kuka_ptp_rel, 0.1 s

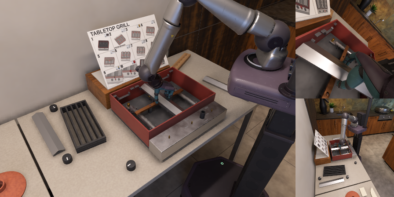R joints -20 67 7 91 143 -58 -14, 443 86 91, -1 0 -100, -36 -93 0, 60, tips 14 7 124, 24 82 125, 6 82 125, -10 43 56, -22 42 51. Torso joints 868. Base. Camera 56 907 833, 39 -67 -64, -86 -51 1

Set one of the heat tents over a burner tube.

GRIP(76.4)
SET_thumb({thumb_x 0.5, thumb_y 1.5, thumb_z 0.1})
SET_ring({ring_x 0.0, ring_y -0.1, ring_z 1.7})
SET_little({little_x 0.5, little_y -0.6, little_z 2.1})
